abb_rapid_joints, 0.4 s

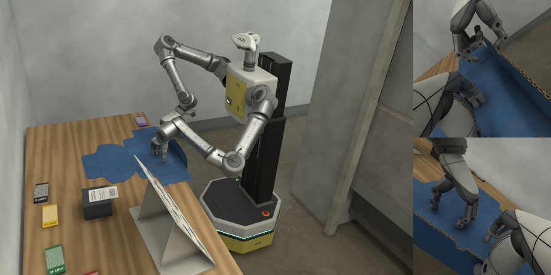R joints 113 32 -109 120 -126 69 -56, 518 -9 61, 11 0 -99, 99 2 11, 25, tips 15 23 122, 17 81 123, 7 47 81, -11 43 71. L joints 44 40 -37 111 79 -78 -24, 589 99 18, 1 0 -100, -9 100 0, 59, tips 12 -13 134, 25 -88 135, 7 -88 135, -11 -90 132. Torso joints 604. Base. Camera 1030 1543 1009, -38 -78 -50, -91 41 5
T_ROB_R: MoveAbsJ [112.8,31.6,-109.0,119.6,-126.0,68.7,-56.0], vmax, fine, tool0;
T_ROB_R: g_MoveTo 25.0;
T_ROB_R: Set_thumb [15.2,23.0,121.5];
T_ROB_R: Set_index [16.5,81.2,123.2];
T_ROB_R: Set_middle [6.9,47.1,80.5];
T_ROB_R: Set_ring [-10.9,43.4,71.0];
T_ROB_L: MoveAbsJ [44.0,40.3,-36.5,110.7,78.7,-78.2,-24.1], vmax, fine, tool0;
T_ROB_L: g_MoveTo 59.0;
T_ROB_L: Set_thumb [12.4,-13.0,134.1];
T_ROB_L: Set_index [24.7,-88.0,135.2];
T_ROB_L: Set_middle [6.7,-88.3,135.2];
T_ROB_L: Set_ring [-11.2,-89.6,131.6];
Set_torso [603.9];
Set_base [0.0,0.0,0.0];

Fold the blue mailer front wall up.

T_ROB_R: MoveAbsJ [113.2,30.3,-109.2,121.6,-126.2,70.1,-53.2], vmax, fine, tool0;
T_ROB_R: g_MoveTo 25.8;
T_ROB_R: Set_thumb [15.1,21.7,121.8];
T_ROB_R: Set_index [16.4,81.2,123.1];
T_ROB_R: Set_middle [6.9,47.2,80.8];
T_ROB_R: Set_ring [-10.4,43.4,71.2];
T_ROB_L: MoveAbsJ [43.3,40.2,-36.6,110.3,78.7,-77.7,-24.8], vmax, fine, tool0;
T_ROB_L: g_MoveTo 60.0;
T_ROB_L: Set_thumb [12.5,-12.2,134.0];
T_ROB_L: Set_index [25.7,-88.0,135.2];
T_ROB_L: Set_middle [7.1,-89.2,135.3];
T_ROB_L: Set_ring [-11.2,-89.4,131.5];
Set_torso [601.6];
Set_base [0.1,0.0,0.0];
